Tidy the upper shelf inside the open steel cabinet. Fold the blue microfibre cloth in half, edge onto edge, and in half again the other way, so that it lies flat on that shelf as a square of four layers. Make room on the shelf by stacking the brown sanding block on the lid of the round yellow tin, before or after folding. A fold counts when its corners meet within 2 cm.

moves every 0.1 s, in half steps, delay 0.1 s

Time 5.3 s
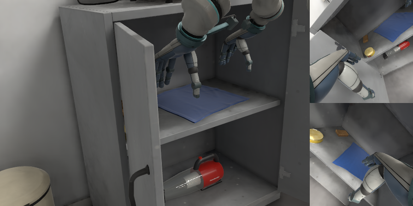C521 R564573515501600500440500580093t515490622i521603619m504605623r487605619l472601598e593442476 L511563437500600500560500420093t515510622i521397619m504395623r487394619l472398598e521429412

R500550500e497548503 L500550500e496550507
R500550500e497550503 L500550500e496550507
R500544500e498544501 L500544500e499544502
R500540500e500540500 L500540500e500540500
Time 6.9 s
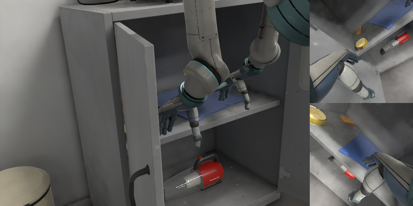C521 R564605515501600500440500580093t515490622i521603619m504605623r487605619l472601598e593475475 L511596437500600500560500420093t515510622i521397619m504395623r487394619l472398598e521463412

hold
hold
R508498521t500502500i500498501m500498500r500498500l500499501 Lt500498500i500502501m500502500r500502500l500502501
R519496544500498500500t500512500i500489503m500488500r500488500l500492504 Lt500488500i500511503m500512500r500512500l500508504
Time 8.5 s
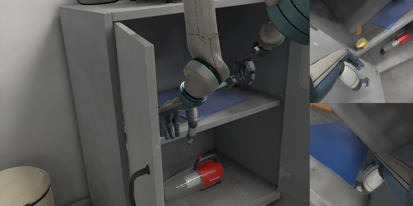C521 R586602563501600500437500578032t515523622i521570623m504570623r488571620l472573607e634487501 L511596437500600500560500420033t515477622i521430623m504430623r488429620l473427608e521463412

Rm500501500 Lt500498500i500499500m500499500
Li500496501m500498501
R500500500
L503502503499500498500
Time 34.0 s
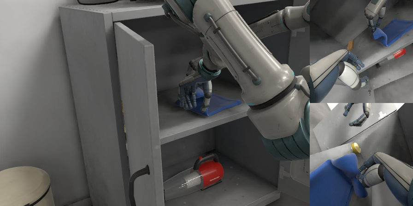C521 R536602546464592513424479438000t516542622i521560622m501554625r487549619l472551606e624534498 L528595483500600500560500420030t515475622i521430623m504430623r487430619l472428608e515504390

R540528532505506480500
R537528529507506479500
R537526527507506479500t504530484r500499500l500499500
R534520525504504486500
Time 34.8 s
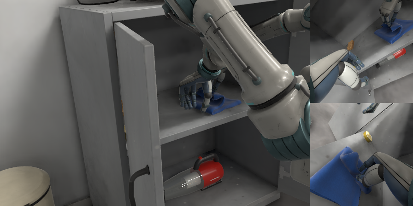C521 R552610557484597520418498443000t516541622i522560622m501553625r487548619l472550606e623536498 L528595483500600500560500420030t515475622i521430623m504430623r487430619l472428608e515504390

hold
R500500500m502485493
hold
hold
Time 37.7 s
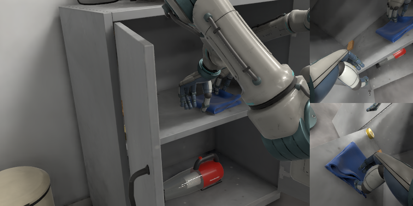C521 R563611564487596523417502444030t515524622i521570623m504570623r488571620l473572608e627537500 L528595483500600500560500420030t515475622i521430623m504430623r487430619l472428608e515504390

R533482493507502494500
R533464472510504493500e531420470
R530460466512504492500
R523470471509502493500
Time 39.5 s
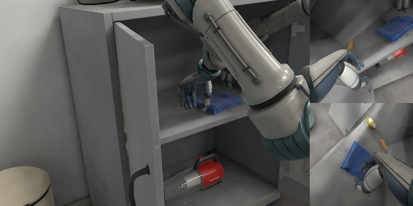C521 R576605561509596526407518468030t515524622i521570623m504570623r488571620l473572608e634521493 L528595483500600500560500420030t515475622i521430623m504430623r487430619l472428608e515504390

R510510520493558491500e491500498
R507508523494560495500e491500498
R503506524498564499500e492500500
R499504525501564502500e491498498
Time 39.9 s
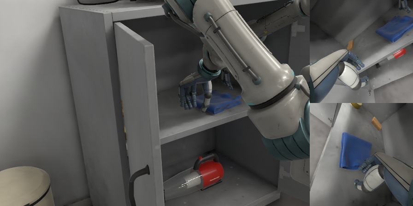C521 R579608566525596511404523514030t515524622i521570623m504570623r488571620l473572608e631521493 L528595483500600500560500420030t515475622i521430623m504430623r487430619l472428608e515504390

R497502526502562506500e489498497
R494500529503562510500e489500499
R492498529504558513500e489500499
R487494529504552515500e489500499
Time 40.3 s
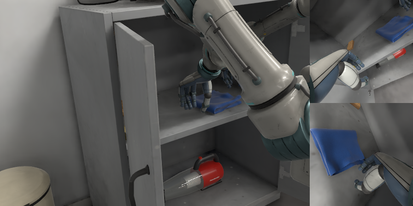C521 R578608571523597501420518557030t515525622i521570623m504570623r488571620l473572608e629521492 L528595483500600500560500420030t515475622i521430623m504430623r487430619l472428608e515504390

R487492527505546517500e491500498
R486492523505542517500e491498498
R487494520503536518500e493500498
R488494516503528516500e494500500
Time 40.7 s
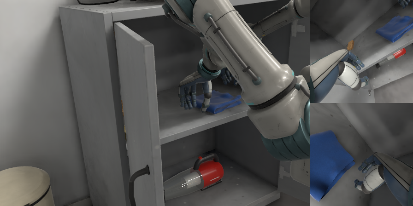C521 R574606577510599499442507581030t515525622i521570623m504570623r488571620l473572608e627521492 L528594483500600500560500420030t515475622i521430623m504430623r487430619l472428608e515504390

R491496513504522513500e496500499
R492496509503516510500e496498499
R495496506502508506500e498500499
R497498503
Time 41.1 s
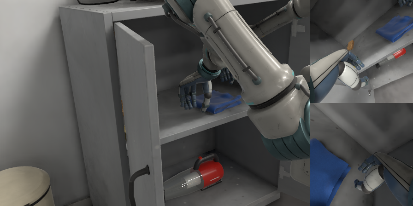C521 R572605580501600500454501589030t515525622i521570623m504570623r488571620l473572608e626521492 L528594483500600500560500420030t515475622i521430623m504430623r487430619l472428608e515504390

hold
hold
R500500500500502500500
R500502500
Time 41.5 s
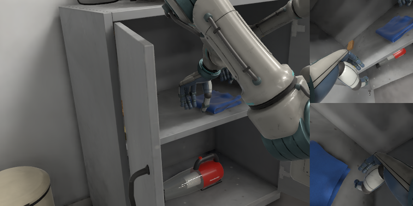C521 R572605580500600500454500589030t515525622i521570623m504570623r488571620l473572608e626522492 L528595483500600500560500420030t515475622i521430623m504430623r487430619l472428608e515504390

R498520501
R498544501
R498552501
R498546499
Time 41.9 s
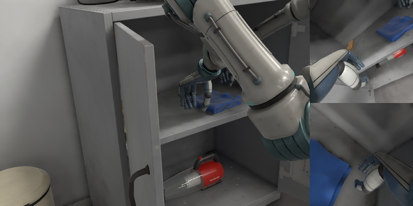C521 R571610580500600500455500589030t515525622i521570623m504570623r488571620l473572608e625523493 L528595483500600500560500420030t515475622i521430623m504430623r487430619l472428608e515504390

R496536499
R495530497
R493518496
R491508492
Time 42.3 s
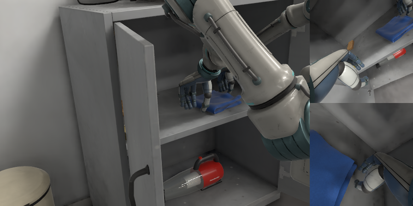C521 R571618580500600500455500589030t515525622i521570623m504570623r488571620l473572608e622527494 L528595483500600500560500420030t515475622i521430623m504430623r487430619l472428608e515504390

R489500491
R488498493
R488498493
R490500493
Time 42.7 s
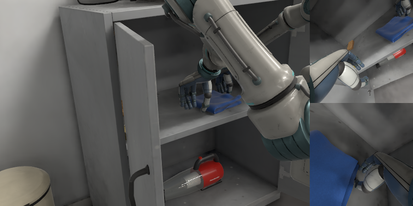C521 R568619578500600500455500589030t515525622i521570623m504570623r488571620l473572608e620527494 L528595483500600500560500420030t515475622i521430623m504430623r487430619l472428608e515504390

R492500494t500503499i500501500r500495500l500496500
Rt501507499i500498500m500499500
Rt501511498i499496500m500498500
Rm500497500
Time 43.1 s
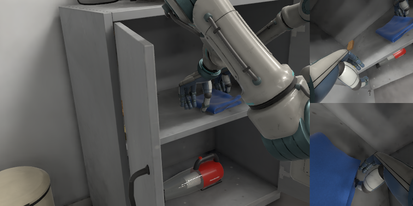C521 R567619577500600500455500589028t515527621i521570623m504570623r488567620l473569608e619527493 L528595483500600500560500420030t515475622i521430623m504430623r487430619l472428608e515504390

Rt500504499r500498500l500498500
Rt500500501i500499500m500498500r500497500l500497500
Rm500498500r500497500l500497500
R502490501t500498501r500497500l500497500
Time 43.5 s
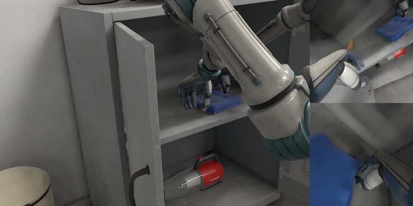C521 R567619577500600500455500589017t516535620i520566623m504567623r488564620l473566608e619527493 L528595483500600500560500420030t515475622i521430623m504430623r487430619l472428608e515504390

R505474503
R500456500m500499500r500498500l500498500
R487448491t499492501i500504500m500505500r500509500l500509500
R466460476r500508500l500509500
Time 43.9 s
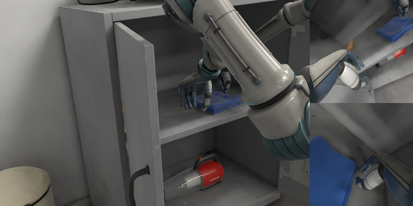C521 R567614577500600500455500589017t516533621i521566623m504565623r488561620l473563608e620524492 L528595483500600500560500420030t515475622i521430623m504430623r487430619l472428608e515504390

R445484460m500504500r500507500
R432502451
R432508451
R445514460
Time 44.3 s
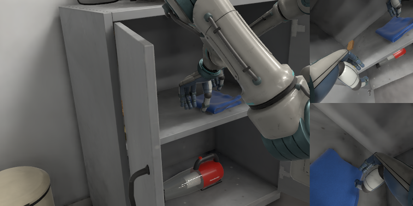C521 R556609570500600500455500589029t515526622i521570623m504570623r488570620l473572608e613520486 L528595483500600500560500420030t515475622i521430623m504430623r487430619l472428608e515504390

R458518468
R467520478
R474516482
R479510485
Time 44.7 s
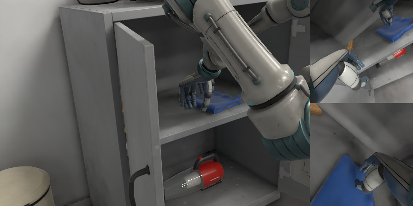C521 R547612563500600500455500589029t515525622i521570623m504570623r488570620l473572608e605521482 L528595483500600500560500420030t515475622i521430623m504430623r487430619l472428608e515504390

R482504488
R485502490
R485502490
R487500489
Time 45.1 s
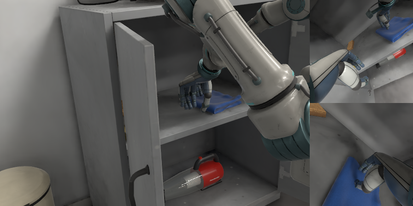C521 R542614560500600500455500589029t515525622i521570623m504570623r488570620l473572608e601522480 L528595483500600500560500420030t515475622i521430623m504430623r487430619l472428608e515504390

R487500489
R490500493
R495500497
hold
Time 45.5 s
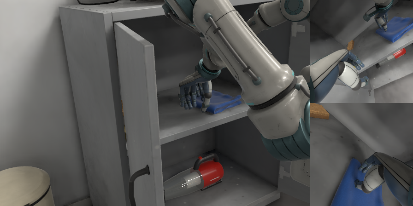C521 R539614558500600500455500589029t515525622i521570623m504570623r488570620l473572608e599522479 L528595483500600500560500420030t515475622i521430623m504430623r487430619l472428608e515504390

hold
R495500497
R492500494
R490500493
R490500495
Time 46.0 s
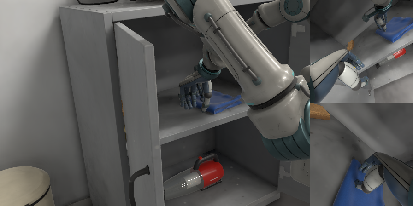C521 R539614557500600500455500589029t514525622i521570623m504570623r488570620l473572608e599522478 L528595483500600500560500420030t515475622i521430623m504430623r487430619l472428608e515504390

hold
R499502498
hold
hold
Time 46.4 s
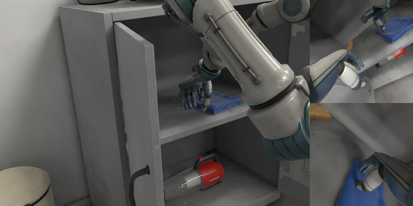C521 R537614556500600500455500589029t514525622i521570623m504570623r488570620l473572608e598522478 L528595483500600500560500420030t515475622i521430623m504430623r487430619l472428608e515504390

R498504499
R494510495
R492508494
R492504494
